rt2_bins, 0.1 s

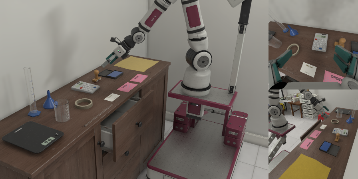R 535 -465 180, 32 -66 -68, -94 -32 -13, 120. Camera 1801 388 741, -80 -42 -43, -47 88 1

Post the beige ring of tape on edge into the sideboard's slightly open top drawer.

0 141 129 123 131 131 129 0
